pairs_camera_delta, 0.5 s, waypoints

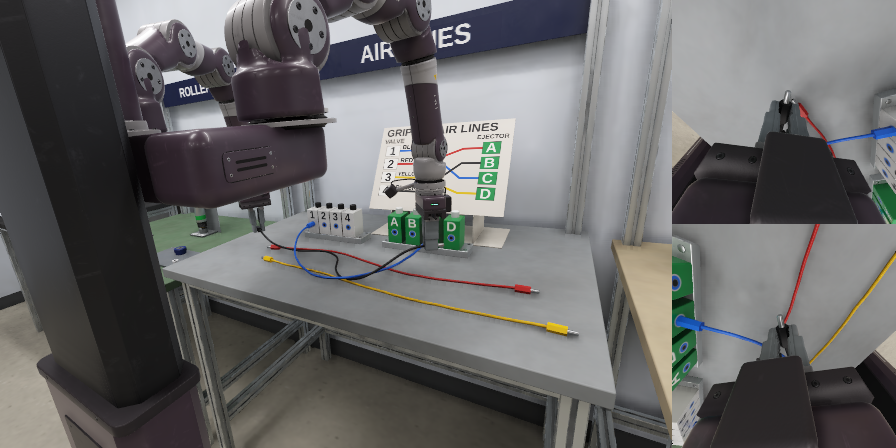R 226 47 814, 9 96 28, -2 28 -96, 16. L -257 12 1123, 7 96 28, 90 -18 39, 16. Base. Camera 1200, -8 -96 -28

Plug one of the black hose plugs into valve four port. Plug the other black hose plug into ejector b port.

R: position x=-2 y=-18 z=+31 rotation rx=-2.7 ry=-32.1 rz=-9.3 grip=-15 | L: position x=+131 y=-15 z=-42 rotation rx=+2.2 ry=+32.3 rz=+8.9 grip=-16 | base forward=+0 left=+0 turn_left=+0.0
